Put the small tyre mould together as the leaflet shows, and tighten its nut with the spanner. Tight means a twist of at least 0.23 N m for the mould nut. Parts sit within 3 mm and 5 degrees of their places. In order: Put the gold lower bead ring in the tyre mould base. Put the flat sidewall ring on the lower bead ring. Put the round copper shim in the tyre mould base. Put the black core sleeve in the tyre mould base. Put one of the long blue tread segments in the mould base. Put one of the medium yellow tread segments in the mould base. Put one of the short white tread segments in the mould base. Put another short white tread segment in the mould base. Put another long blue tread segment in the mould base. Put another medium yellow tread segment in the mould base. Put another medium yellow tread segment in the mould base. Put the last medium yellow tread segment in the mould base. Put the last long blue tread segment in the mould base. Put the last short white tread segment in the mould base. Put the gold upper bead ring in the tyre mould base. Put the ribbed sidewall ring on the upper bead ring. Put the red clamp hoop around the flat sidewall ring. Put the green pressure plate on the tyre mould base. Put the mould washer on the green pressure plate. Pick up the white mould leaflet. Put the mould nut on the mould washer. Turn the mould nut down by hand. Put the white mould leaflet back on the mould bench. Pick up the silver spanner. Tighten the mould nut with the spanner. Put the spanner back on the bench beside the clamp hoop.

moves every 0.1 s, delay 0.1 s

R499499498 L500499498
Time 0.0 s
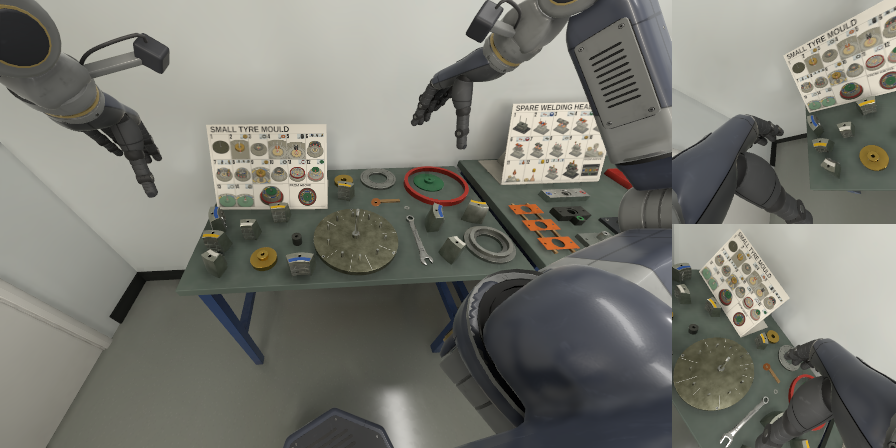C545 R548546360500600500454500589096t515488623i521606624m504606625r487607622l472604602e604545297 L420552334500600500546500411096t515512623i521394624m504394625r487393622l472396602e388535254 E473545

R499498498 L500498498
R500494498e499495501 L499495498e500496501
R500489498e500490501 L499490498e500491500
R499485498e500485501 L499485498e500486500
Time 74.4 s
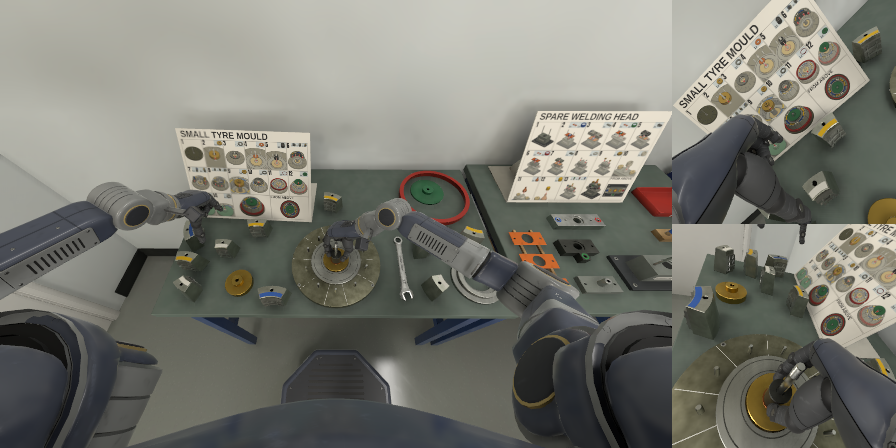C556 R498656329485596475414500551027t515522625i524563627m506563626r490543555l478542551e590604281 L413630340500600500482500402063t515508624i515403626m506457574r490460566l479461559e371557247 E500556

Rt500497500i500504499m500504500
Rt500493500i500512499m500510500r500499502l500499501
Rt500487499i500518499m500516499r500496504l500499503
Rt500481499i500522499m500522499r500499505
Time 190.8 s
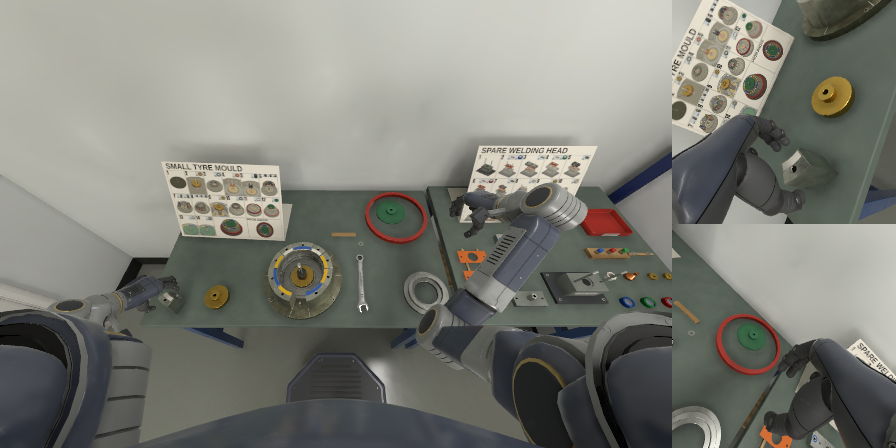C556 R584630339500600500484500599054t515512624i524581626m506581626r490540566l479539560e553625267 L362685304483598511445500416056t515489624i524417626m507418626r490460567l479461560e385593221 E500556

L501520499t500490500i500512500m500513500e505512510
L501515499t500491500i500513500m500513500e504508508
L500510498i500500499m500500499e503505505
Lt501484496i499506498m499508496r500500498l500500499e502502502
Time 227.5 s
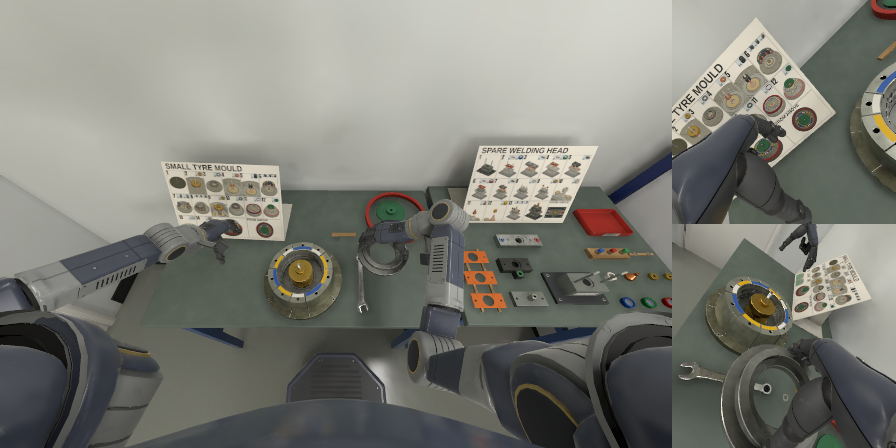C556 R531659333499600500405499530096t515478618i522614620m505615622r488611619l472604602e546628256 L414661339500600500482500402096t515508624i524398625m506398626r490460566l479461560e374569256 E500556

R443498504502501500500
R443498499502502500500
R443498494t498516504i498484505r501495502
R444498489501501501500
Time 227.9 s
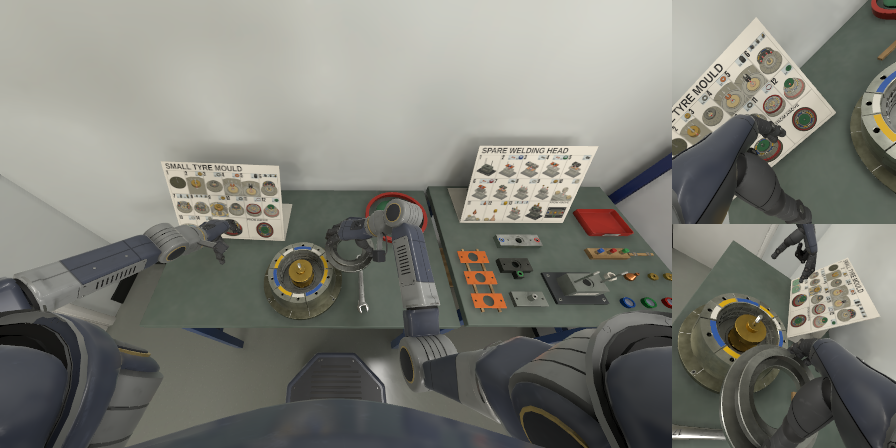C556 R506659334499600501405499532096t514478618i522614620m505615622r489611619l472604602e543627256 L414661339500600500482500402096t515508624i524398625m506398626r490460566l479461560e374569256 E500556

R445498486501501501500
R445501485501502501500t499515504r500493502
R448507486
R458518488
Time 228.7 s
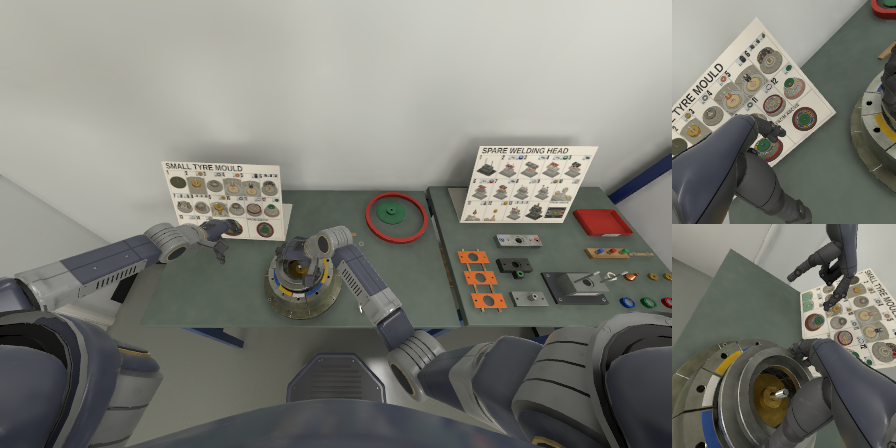C556 R468674325498600501406498535096t516478618i521614620m504615622r488610620l472604602e538627255 L414661339500600500482500402096t515508624i524398625m506398626r490460566l479461560e374569256 E500556

hold
R501497499501500500500
hold
R501498499501500500500
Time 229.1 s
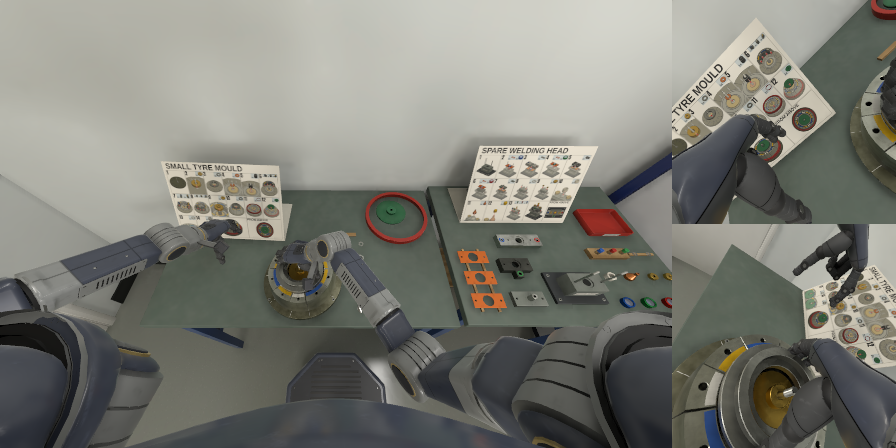C556 R468676325498600502406498535096t516478618i521614620m504614621r488610620l472604602e538627254 L414661339500600500482500402096t515508624i524398625m506398626r490460566l479461560e374569256 E500556

R502499501
R502499501502500499500t495515504r501493502
hold
hold
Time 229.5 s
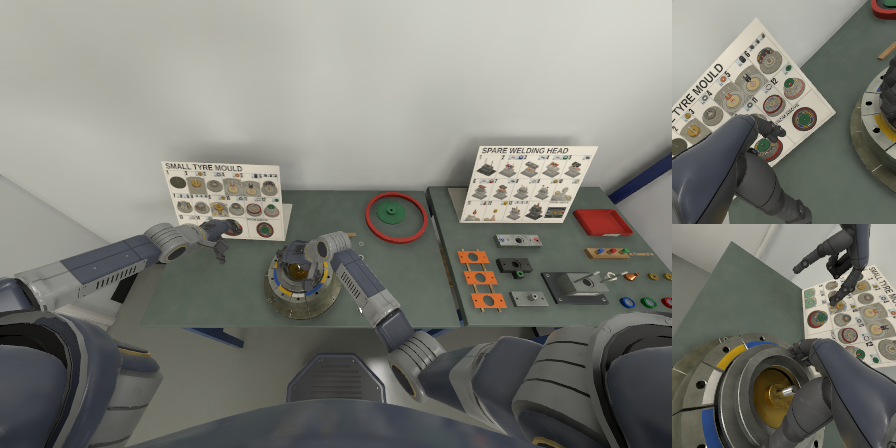C556 R468676326499600504406498535096t516478618i521614620m504614621r488610620l472604602e538627254 L414661339500600500482500402096t515508624i524398625m506398626r490460566l479461560e374569256 E500556

hold
hold
R502497499
hold
R502497499
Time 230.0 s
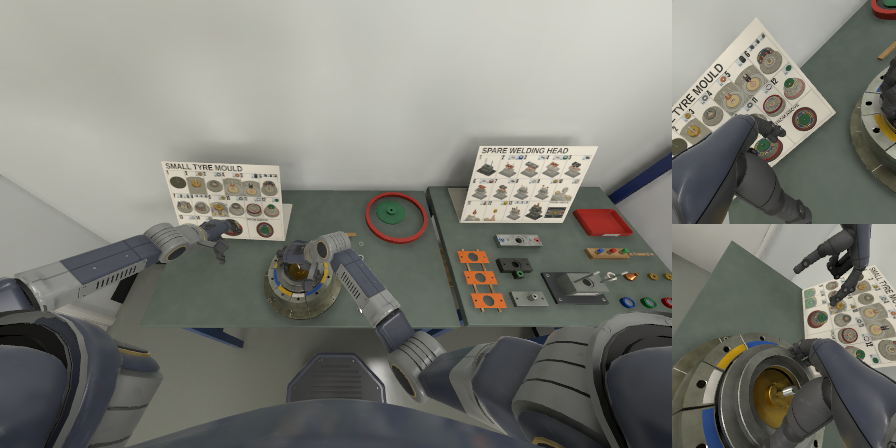C556 R469676326499600504406498535096t516478618i521614620m504614621r488610620l472604602e539627254 L414661339500600500482500402096t515508624i524398625m506398626r490460566l479461560e374569256 E500556

hold
hold
R501498499
R501500499
R501502499
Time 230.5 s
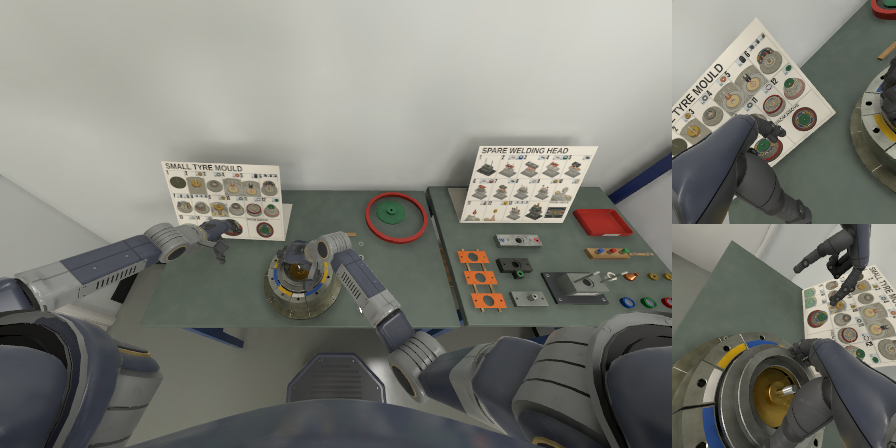C556 R469676326499600504406498535096t516478618i521614620m504614621r488610620l472604602e539627254 L414661339500600500482500402096t515508624i524398625m506398626r490460566l479461560e374569256 E500556

R501504498
R501506498501500500500
R501509499
R501509499t494515504i500484506m500492502r502493502
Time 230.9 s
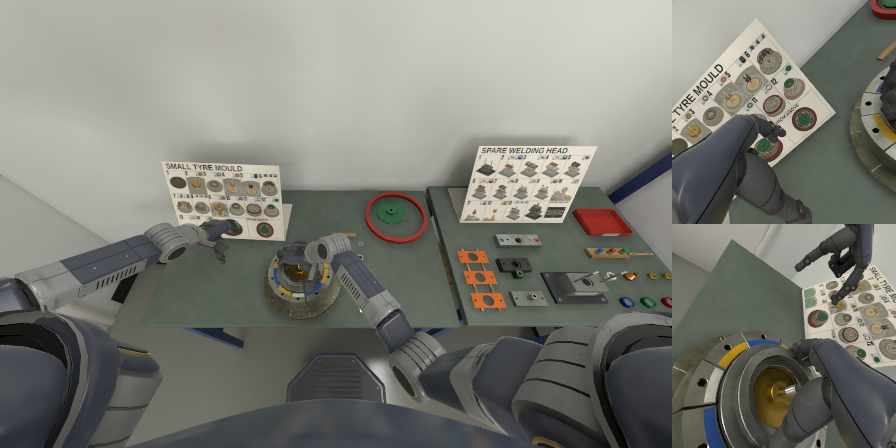C556 R468678327498600505406497535096t516477618i521614620m504614621r488610620l472604602e538627255 L414661339500600500482500402096t515508624i524398625m506398626r490460566l479461560e374570257 E500556

hold
hold
hold
R502504499
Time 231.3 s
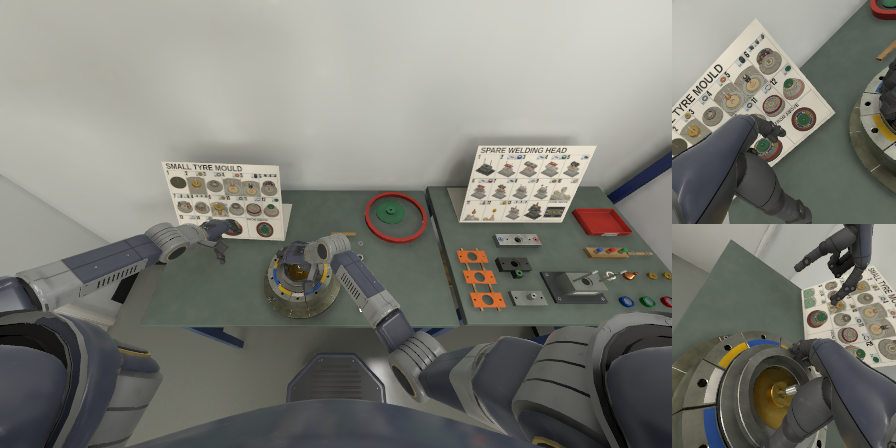C556 R468678327498600505406496535096t516477618i521614620m504614621r489609620l472604602e538627255 L414661340500600500482500402096t515508624i524398625m506398626r490460566l479461560e374570257 E500556

R502500499
R502497499
R501491500
R501490500
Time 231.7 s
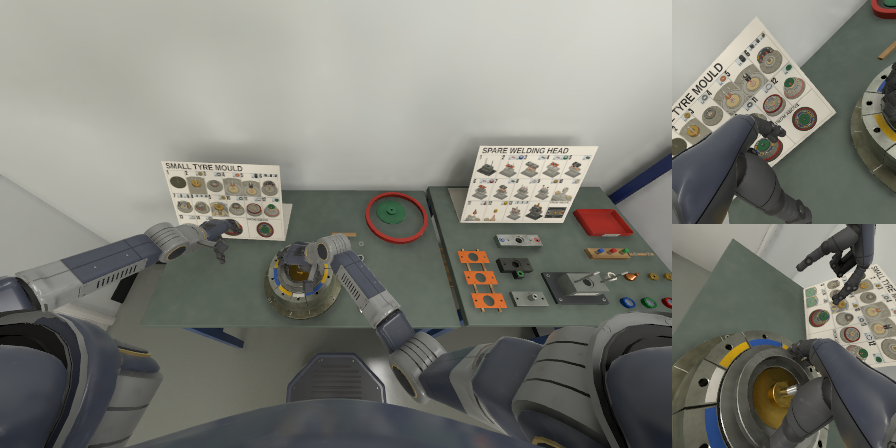C556 R469678326499600504406498535096t515477618i522614620m505614622r489610620l472604602e539627254 L414662339500600500482500402096t515508624i524398625m506398626r490460566l479461560e375569256 E500556

R501493500502500500500
R501495500
hold
Rt497515504r501493502
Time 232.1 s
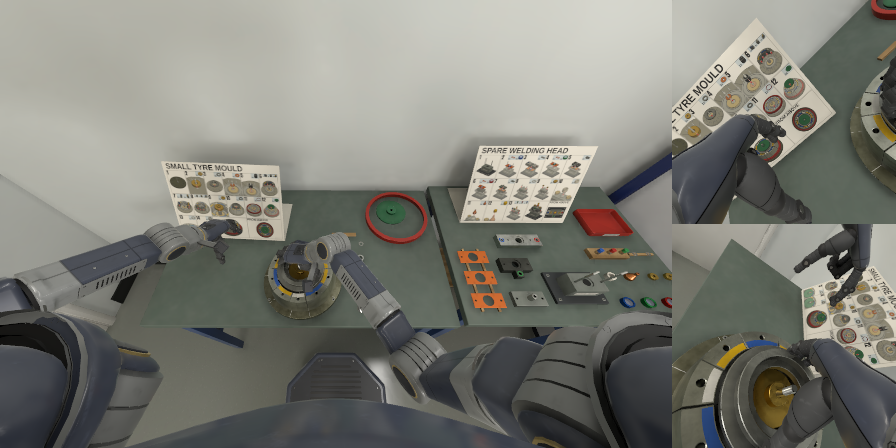C556 R468676326499600505406498535096t514477618i522614620m505614622r489610620l472604602e539627254 L414661339500600500482500402096t515508624i524398625m506398626r490460566l479461560e374569256 E500556

hold
hold
R501498498498500500500
R501500498496500500500t498515504i498484504
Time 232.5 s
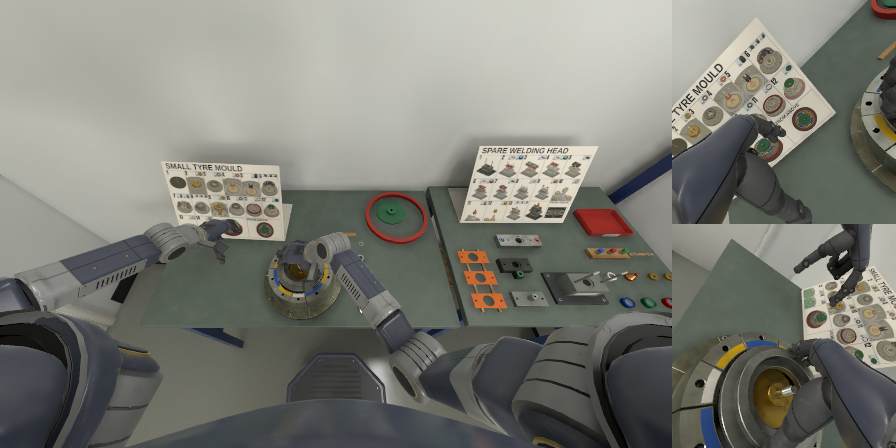C556 R468676326499600505406498535096t514477618i522614620m504614622r489610620l472604602e539627254 L414661339500600500482500402096t515508624i524398625m506398626r490460566l479461560e374569256 E500556

R501502499
R501504499
R501506499
R501507499
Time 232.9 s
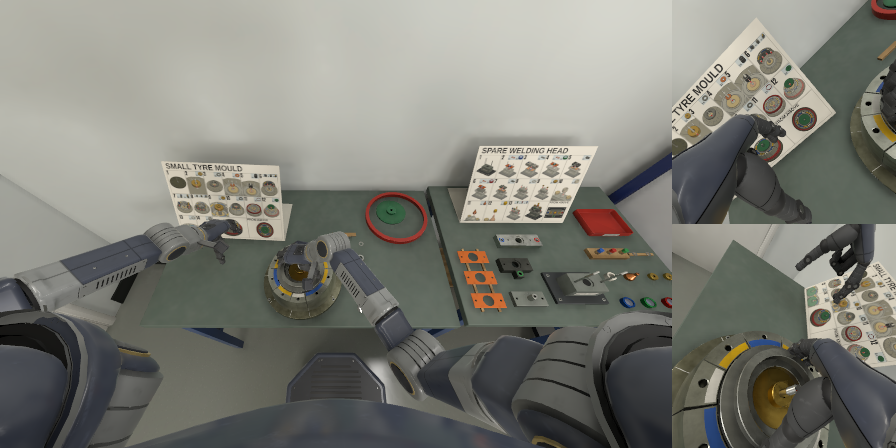C556 R468678326499600502406499535096t516477618i521613620m504614622r489610620l472604602e538627255 L414661339500600500482500402096t515508624i524398625m506398626r490460566l479461560e374569256 E500556

R501505500
hold
hold
hold
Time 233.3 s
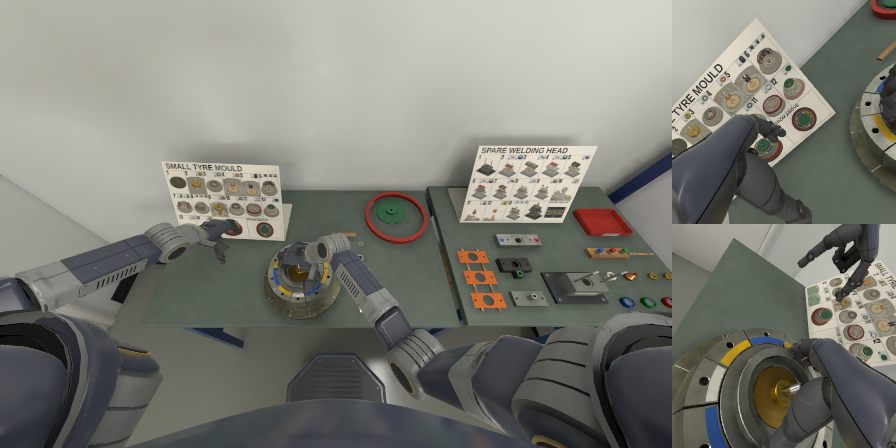C556 R468680326499600502406498535096t516477618i521613620m504614622r488610620l472604602e538627255 L414662339500600500482500402096t515508624i524398625m506398626r490460566l479461560e374569256 E500556

R501502499t497514505i499489504m500494501r501494502e496499499 L501489483
Rt498504502i500496502m500498501r500498501 L501481469
Rt500500499i500501500m500501500r500501499l500501499 L501486465
R501501499t500499498i500502498m500503498r500503498l500502498 L501496468
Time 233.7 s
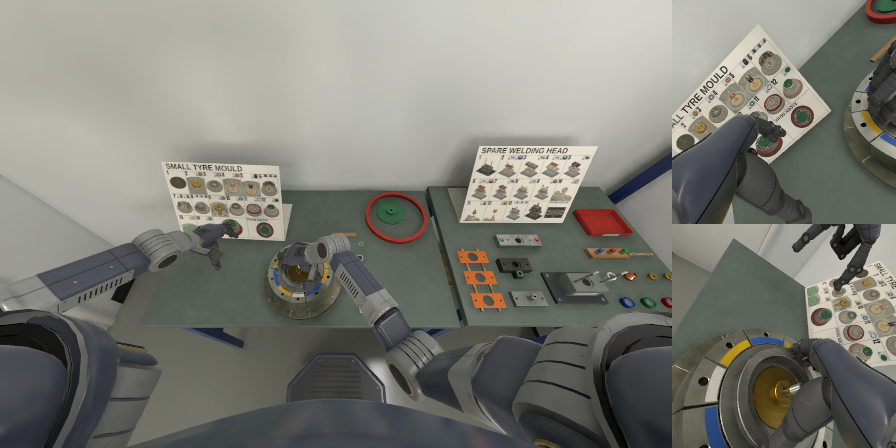C556 R468680327499600502406498535096t516476617i521615620m505615622r488610620l472604602e537627255 L414656329500600500482500402096t515508624i524398625m506398626r490460566l479461560e372567245 E500556

Rt497498498i500503497m500503497r500504498l500504498 L501500481
R502498500t497497498i500504497m500504497r500504497l500505497
R505489502t498494495i500507495m500507494r500508494l500511492
R509480505500501500500t501496496r500508494l500508493
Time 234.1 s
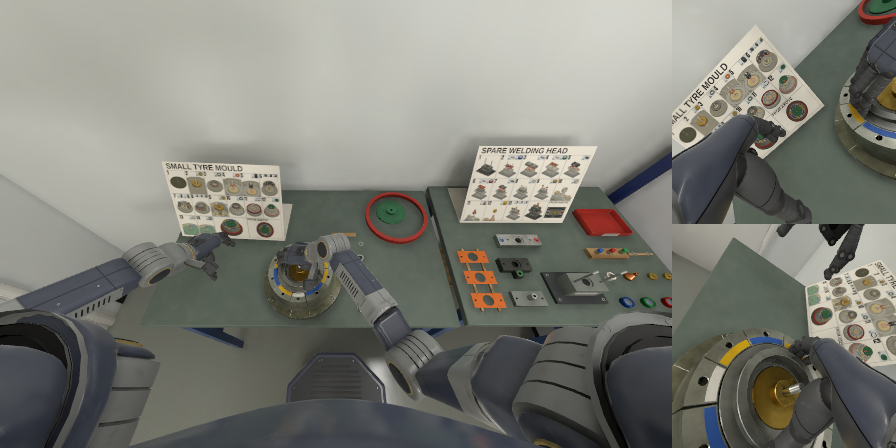C556 R469678327499600502406499535096t514471614i521620616m504620617r488616616l472610598e537627255 L414657324500600500482500402096t515508624i524398625m506398626r490460566l479461560e372568240 E500556

R515477508500505500500t501499499r499508494
R521476512499510500500l499504496
R528474518499514500500t500501501
R533473523499517500500
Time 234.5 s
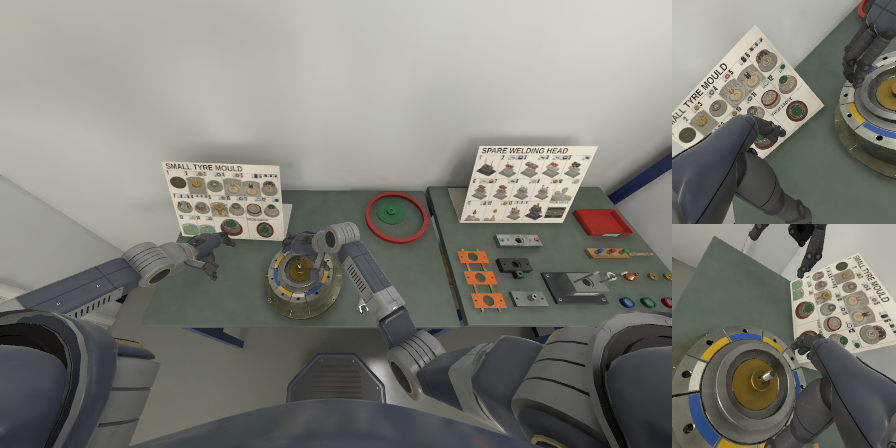C556 R476669332499600501411499545096t515470613i521623613m504624614r487624610l472615594e538627255 L414657324500600500482500402096t515508624i524398625m506398626r490460566l479461560e372567240 E500556

R535474525499519500500l499504496
R534477525500518499500
R528484520500512499500
R520491514500507500500l499504496
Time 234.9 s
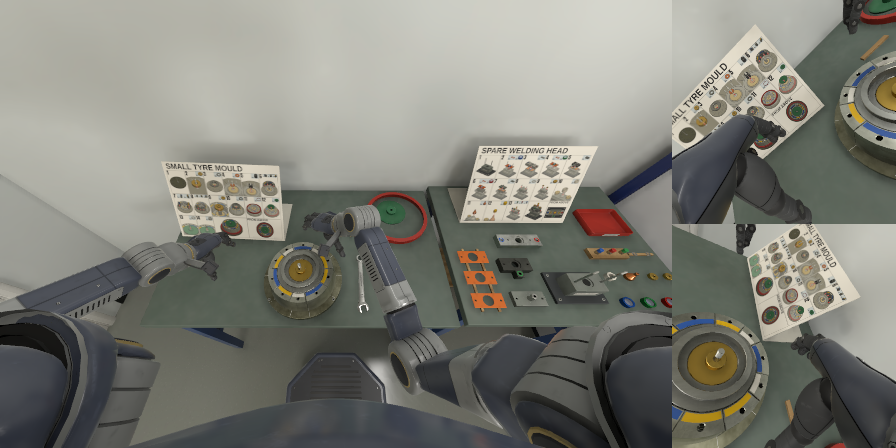C556 R490659343500600501426499567096t515470613i521623613m504624614r487624610l472616593e538627257 L414657324500600500482500402096t515508624i524398625m506398626r490460566l479461560e372567240 E500556

R511497506500503500500
R504499501
hold
hold
B501499500
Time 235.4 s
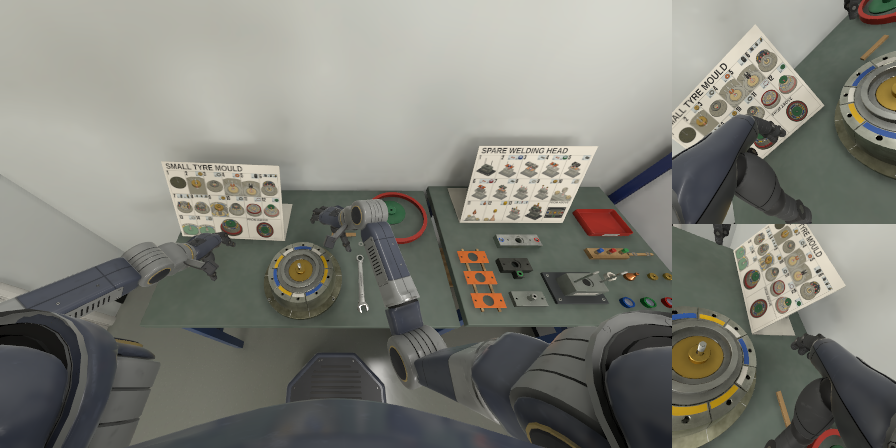C556 R494657346500600500429500570096t515470613i521623613m504624614r487624610l471618591e538626259 L414657324500600500482500402096t515508624i524398625m506398626r490460566l479461560e372567240 E500556

B507497500
L502499499 B518493500
B529489500
B539485500
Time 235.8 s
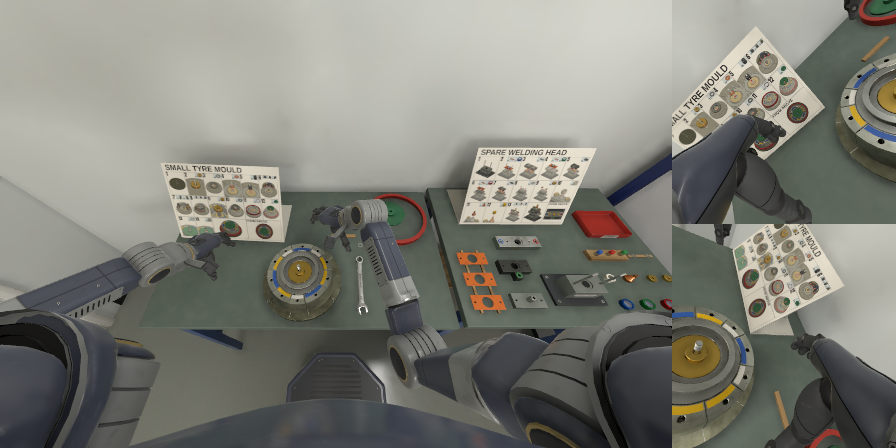C556 R495657347500600501428500570096t515470613i521623613m504624614r487624610l471619591e539626261 L415656325500600501482501402096t515508624i524398625m506398626r490460566l479461560e373568243 E500556

B545483500
B547482500
B546483500
B541485500
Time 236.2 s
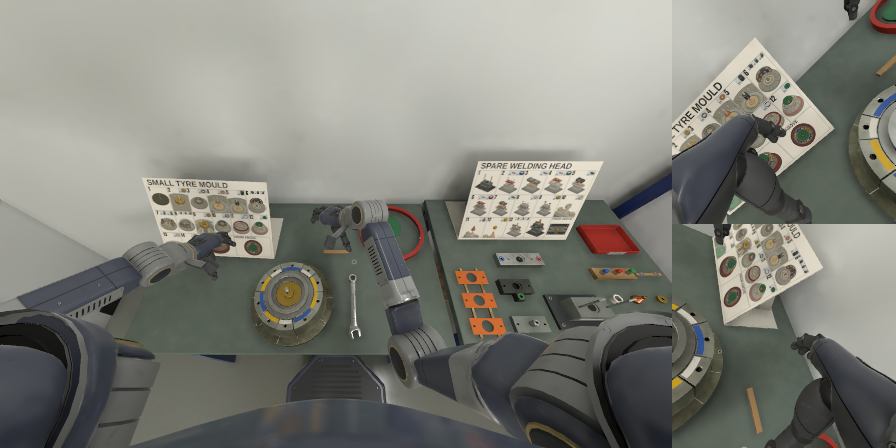C556 R494658346500600500429500570096t515470613i521623613m504624614r487624610l471619591e538626258 L414657324500600500482500402096t515508624i524398625m506398626r490460566l479461560e372568240 E500556

B532488500
B520492500
B508496500
hold
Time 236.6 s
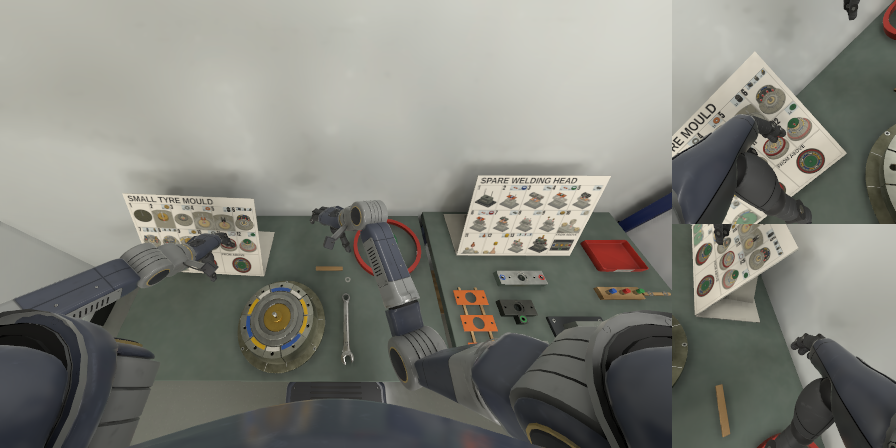C557 R494658344500600500428500570096t515470613i521623613m504624614r487624610l471619591e537626256 L414657323500600500482500402096t515508624i524398625m506398626r490460566l479461560e372567237 E500556

hold
hold
hold
hold
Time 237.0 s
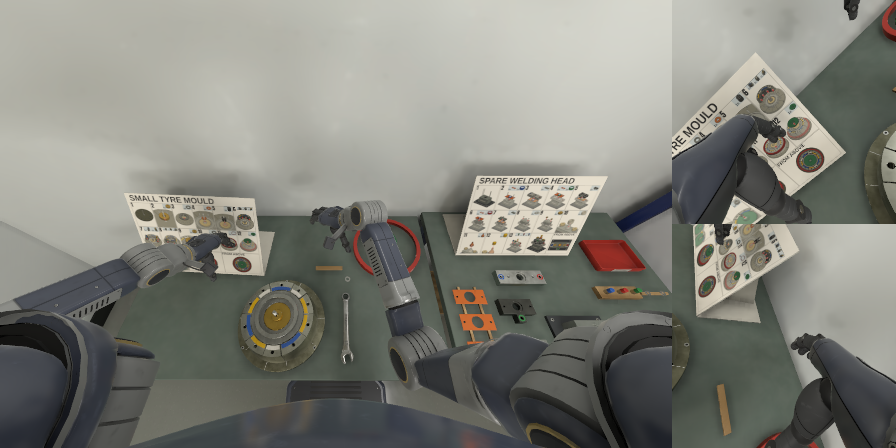C556 R494657346500600501428500570096t515470613i521623613m504624614r487624610l471619591e538626260 L414656324500600500482500402096t515508624i524398625m506398626r490460566l479461560e373567241 E500556

hold
hold
hold
hold
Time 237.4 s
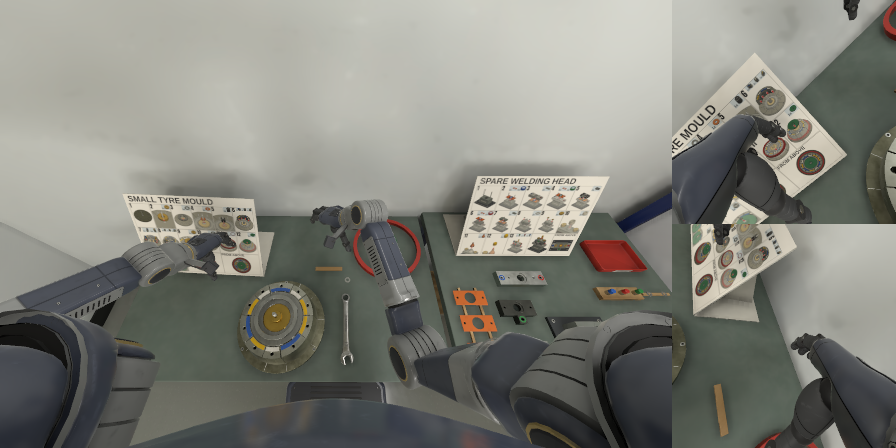C556 R494658346500600500428500570096t515470613i521623613m504624614r487624610l471619591e538626258 L414657324500600500482500402096t515508624i524398625m506398626r490460566l479461560e372567240 E500556

hold
Li499499500m500505500
Lt500502500i496498499m499525495
Lt500503500i494498499m499549476
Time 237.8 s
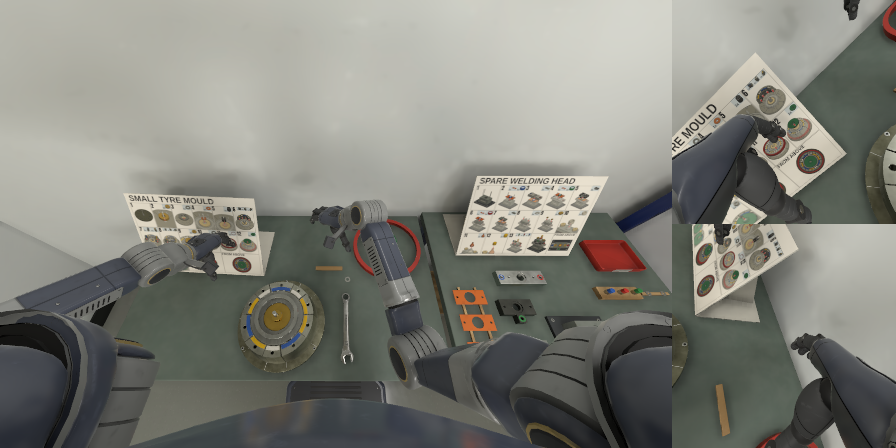C556 R494657346500600500428500570096t515470613i521623613m504624614r487624610l471619591e538626259 L414656324500600500482500402096t515508624i524397625m506399626r490460566l479461560e372567241 E500556

Lt500503499i493497498m500547458
Lm501528458
Lm501509475
hold
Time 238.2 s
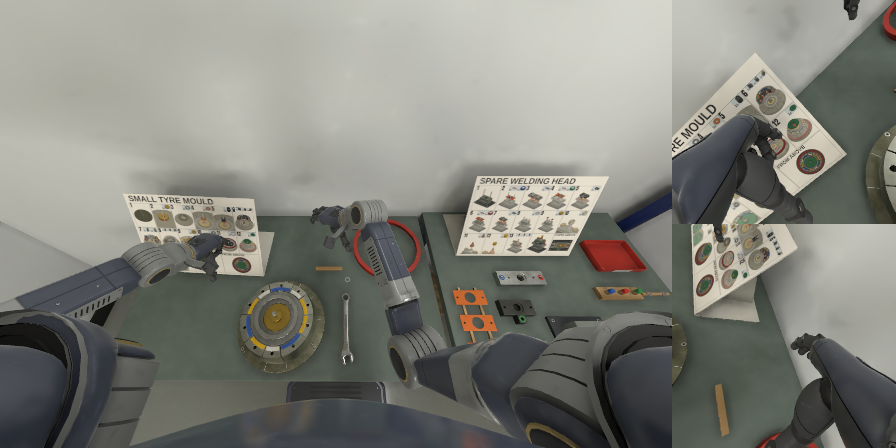C556 R494657346500600500428500570096t515470613i521623613m504624614r487624610l471619591e538626259 L414656324500600500482500402070t515512623i516398625m506455580r490460566l479461560e372567240 E500556

Lm500501497
hold
hold
hold
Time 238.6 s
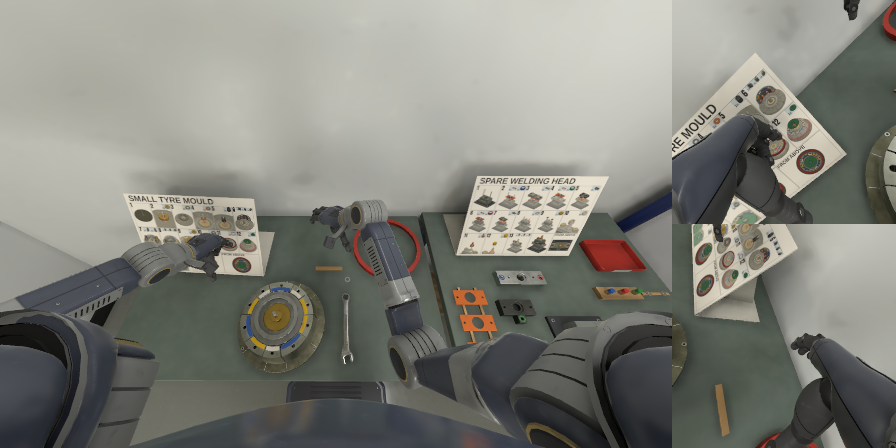C556 R494657346500600500428500570096t515470613i521623613m504624614r487624610l471619591e538626258 L414656324500600500482500402070t515512623i515399625m506457575r490460566l479461560e372567240 E500556

Ri500500501m499499501
Rt500503503i498496504m499483504r500493503l500500499
Rt501509506i496490507m500448498r500460507l501483511
Rt501514508i495485509m501433477r501426485l505447512
Rt501514507i496487507m502445458r502431462l507427484
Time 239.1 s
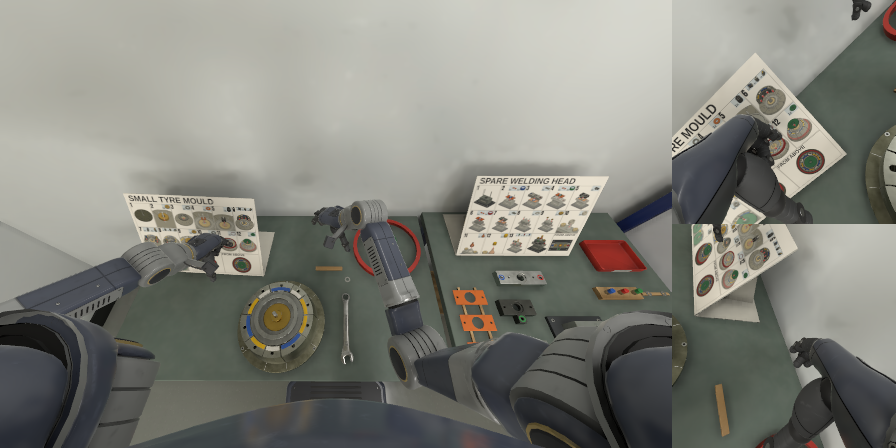C556 R494657346500600500428500570096t516479619i518614620m506571610r486577614l473594607e538626259 L414656324500600500482500402070t515512623i515399625m506457575r490460566l479461560e372567240 E500556

Rm499473470r504463456l505444456
Rt500504502m500492486r502490472l504478461
Rt499501500m501498494
Rt499500500m501499495r500500495l501499496
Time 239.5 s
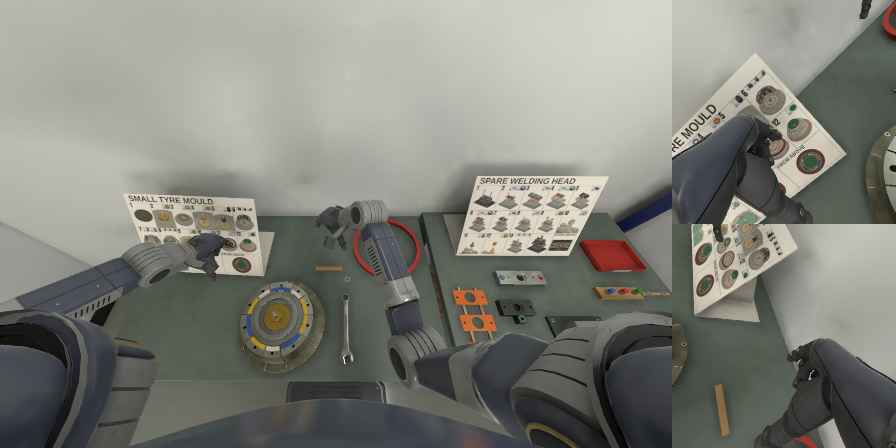C556 R494657346500600500428500570072t516488623i515606624m505544578r490540569l478538564e538626259 L414656324500600500482500402070t515512623i515399625m506457575r490460566l479461560e372567240 E500556

Rr500500498l501500498
Rr500500498l501500498
hold
Rl500500498
hold
hold
Rl500501499
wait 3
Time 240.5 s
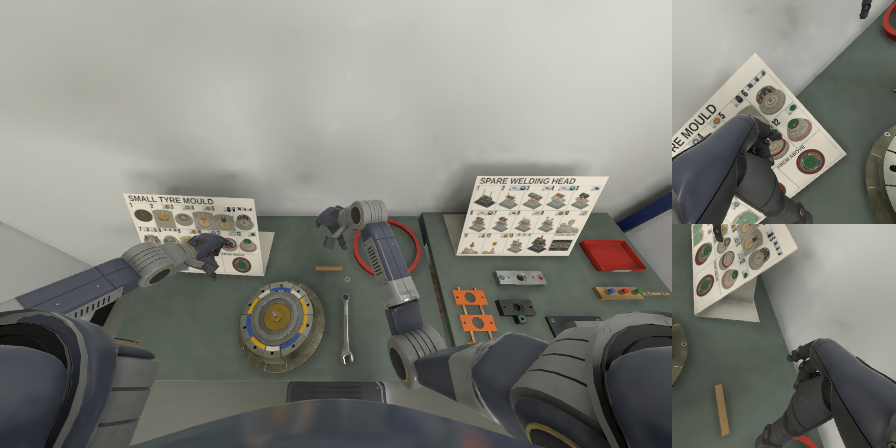C556 R494657346500600500428500570072t515487623i515606624m506543575r490540566l479539560e538626259 L414656324500600500482500402070t515512623i515399625m506457575r490460566l479461560e372567240 E500556

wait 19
R516500508499504501500 L509488505
R532500518498508502500 L518478512500500499500
R543501524498511503500 L531481522499499497500
R549502526498513503500 L542489531499497495500
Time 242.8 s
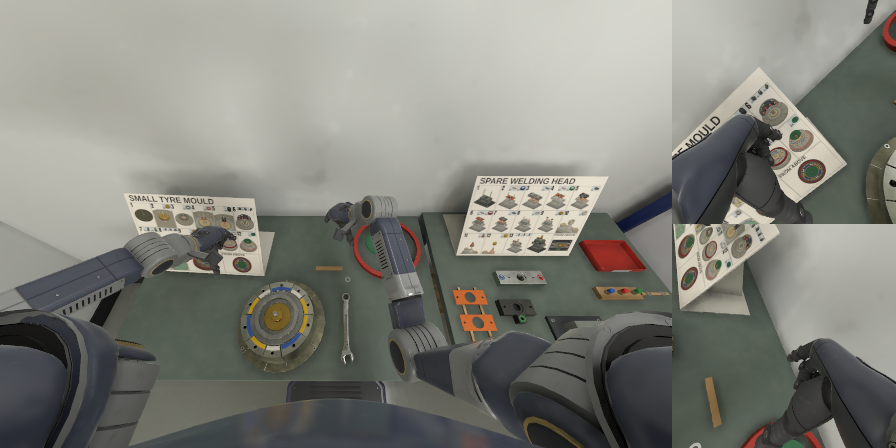C556 R503658351498600498434500575072t515487623i515606624m506543575r490540566l479539560e538626261 L420651329501600500483500402070t515512623i515399625m506457575r490460566l479461560e372566244 E500556

R552504525498514503500 L547495535499497495500e512524544
R552506523498515504500 L548498535500497495500e516523546
R552508519498515504500 L548499533500497495500
R553510515498514503500 L549499531500497495500
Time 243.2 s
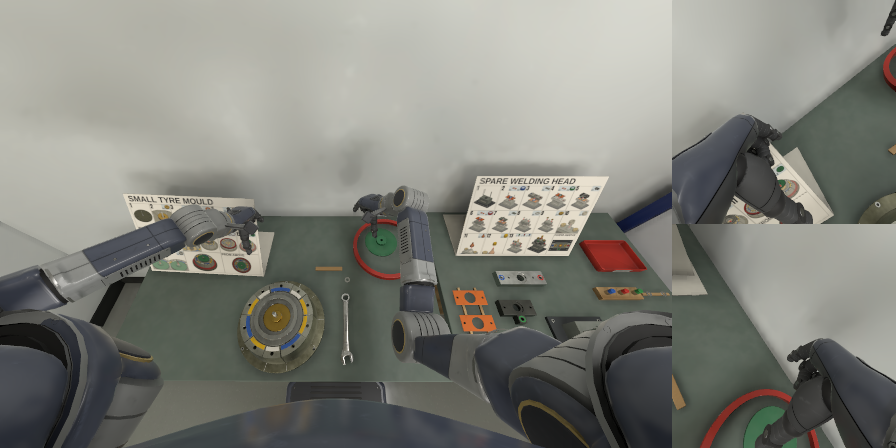C556 R525660362491600496453500588072t515487623i515606624m506543575r490540566l479539560e539624266 L440649344510599498487500401070t515512623i515398625m506457575r490460566l479461560e377575261 E500556

R554514511499513503500 L551498528500497494500e528519541
R553518507499512503500 L553499525500497494500e530516539
R552523501499511503500 L555499520500497495500e533517536
R550526495500512503500 L557499515501497495500e535516532
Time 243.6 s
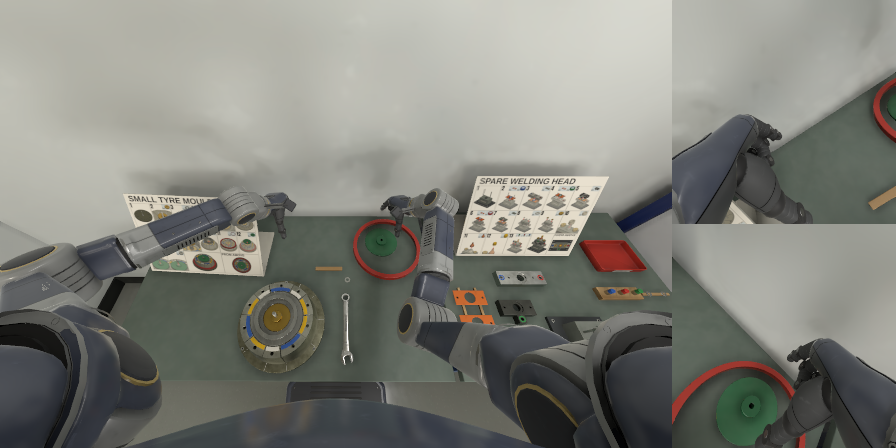C556 R551669366484599495473500596072t515487623i515606624m506543575r490540566l479539560e544622272 L466649357519598498492499400070t515512623i515398625m506457575r490460566l479461560e393586284 E500556

R547528489500512503500 L558499509501498494500e536515527
R544531485500512503500 L559500503500498494500e538514524
R542532484500513504500 L559500498500497495500e539514521
R539531485500513504500 L557502495501497495500e539513518
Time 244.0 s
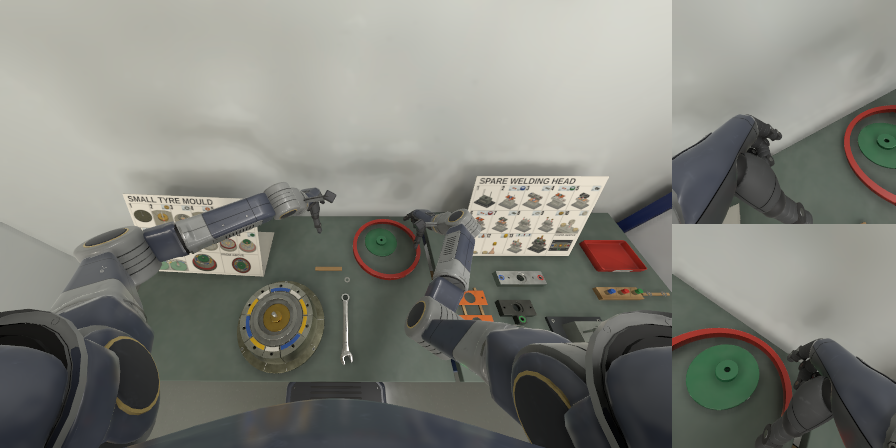C556 R569681362479598498489500599072t515487623i515606624m506543575r490540566l479539560e547623270 L490649360527596498495499400070t515512623i515398625m506457575r490460566l479461560e404591292 E500556

R531527488500509502500 L552512495501497495500e538515512
R521521492500504500500 L544523496501498495500e536516506
R510511496 L529532497
R502503498 L515538498
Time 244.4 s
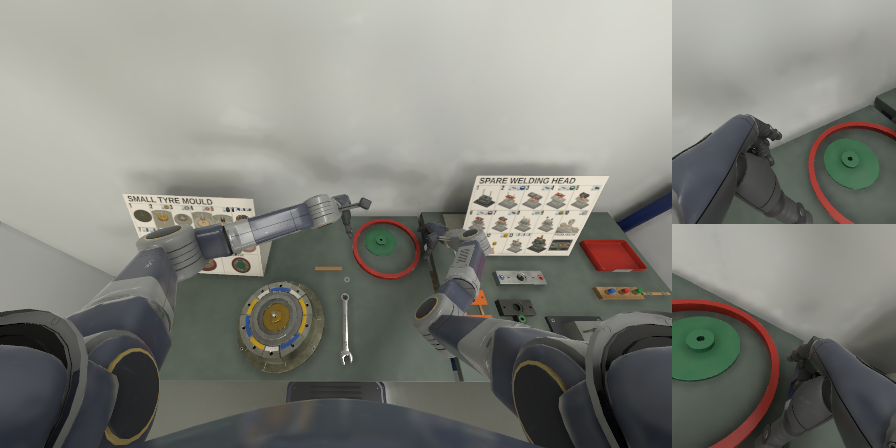C556 R581692358475597500500500600072t515487623i515606624m506543575r490540566l479539560e551623272 L511656359533594499499500400070t515512623i515398625m506457575r490460566l479461560e421597298 E500556

L505542498500499499500
R498498499500501500500 L500544498e514513493
L498544499e515511494
L498543499e517511493
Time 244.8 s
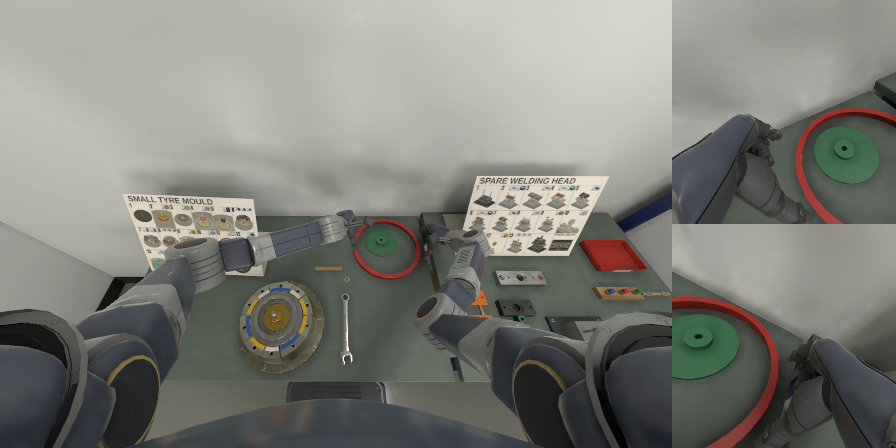C556 R581692358476597501501500600072t515487623i515606624m506543575r490540566l479539560e552623272 L514678358534594499500499400070t515512623i515398625m506457575r490460566l479461560e432605295 E500556

L499540499e518510494
L499534499501500500500e518509495
L498520499
hold
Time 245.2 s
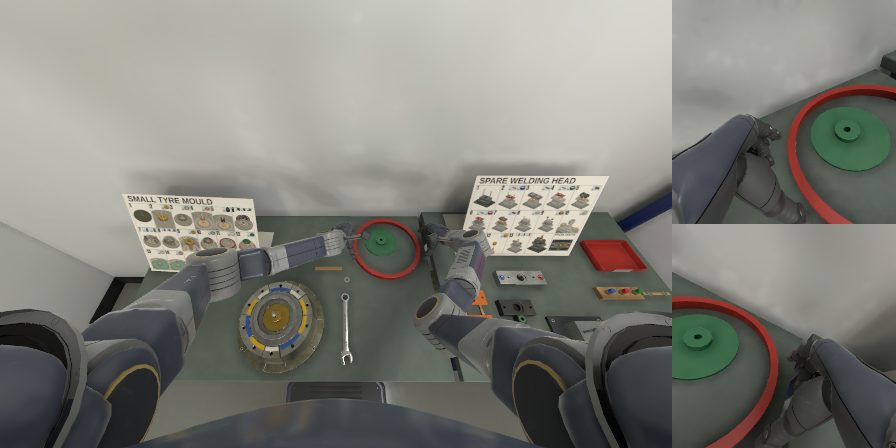C556 R581692358476597500501500600072t515487623i515606624m506543575r490540566l479539560e551623272 L514693358534594500499500400070t515512623i515398625m506457575r490460566l479461560e438609292 E500556

hold
hold
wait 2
R499500499
R498500499 L498499499
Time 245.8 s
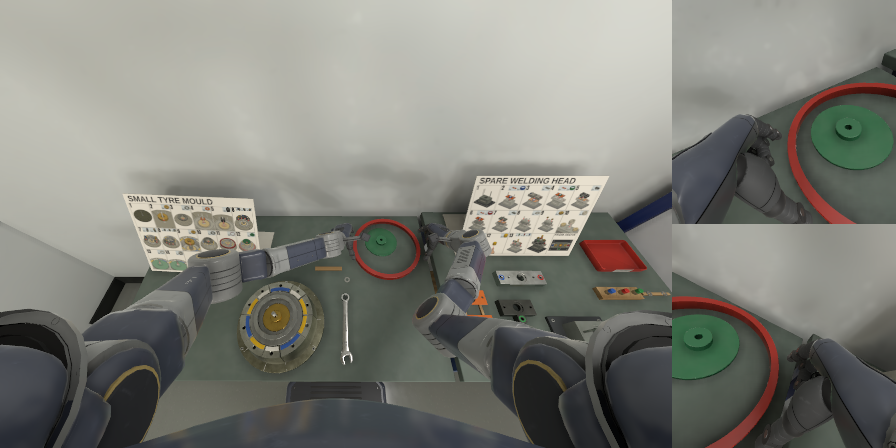C556 R581692358476597500501500600072t515487623i515606624m506543575r490540566l479539560e552623272 L514693358534594500499500400070t515512623i515398625m506457575r490460566l479461560e438609292 E500556

R498499499
hold
hold
hold
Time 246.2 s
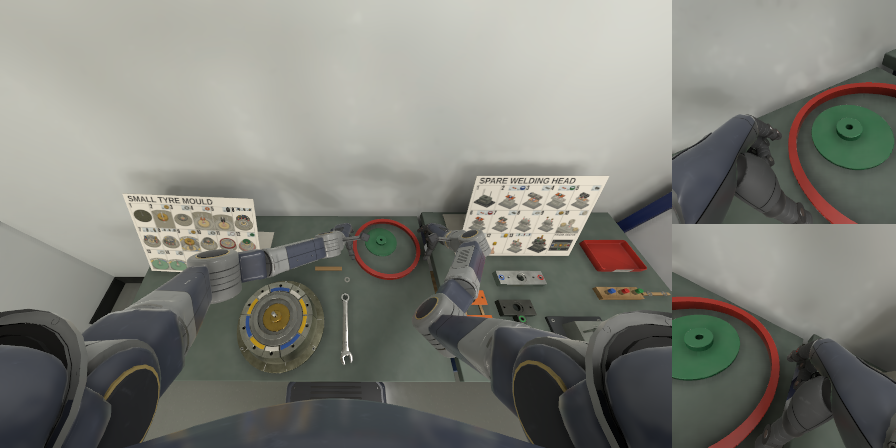C556 R580693358476597500501500600072t515487623i515606624m506543575r490540566l479539560e551623272 L514692358534594500499500400070t515512623i515397625m506457575r490460566l479461560e438609292 E500556

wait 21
R498506500 L501507500
R497513501 L502514501
R497513500 L502514500
R498510500 L501511500
